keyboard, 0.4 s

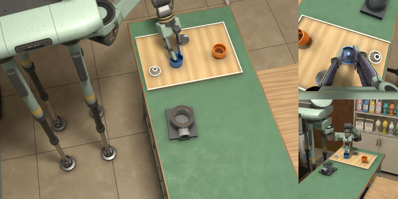R 98 1343 919, 28 84 -46, -86 1 -51, 25. Camera 1423, -1 89 46, 100 1 0

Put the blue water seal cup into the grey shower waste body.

> x25
